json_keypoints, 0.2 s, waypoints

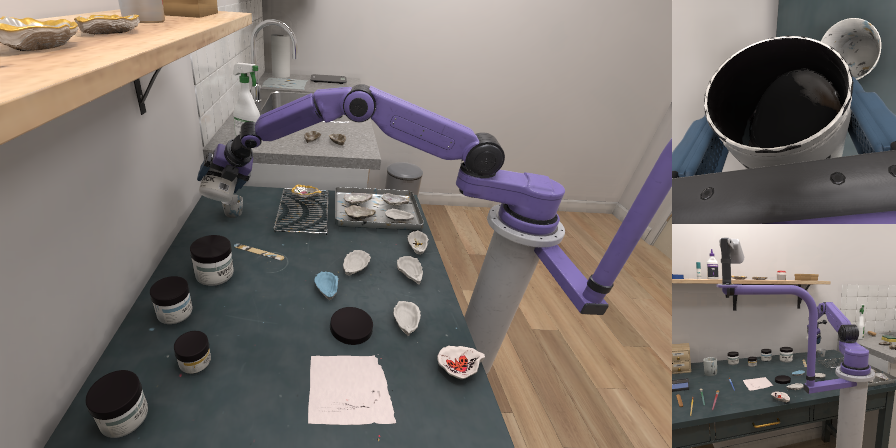R 766 -204 139, 53 -36 -77, -85 -26 -46, 88. Camera 471 735 618, -3 -84 -54, -100 0 6
{"arm": {"points": [702.6, -160.5, 231.2, 811.9, -189.5, 163.8, 720.0, -217.8, 114.0]}}

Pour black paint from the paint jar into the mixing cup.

{"arm": {"points": [705.9, -176.7, 216.5, 814.6, -203.6, 148.9, 727.1, -225.8, 97.2]}}
